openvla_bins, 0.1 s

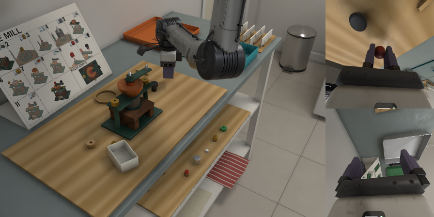R -496 -121 661, 0 80 60, 85 32 -42, 94. L 22 -133 1194, 0 80 60, 8 -60 80, 25. Base. Camera 1526, 0 -80 -60

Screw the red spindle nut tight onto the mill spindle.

128 128 128 128 128 128 255 126 120 118 128 120 122 38 128 128 128
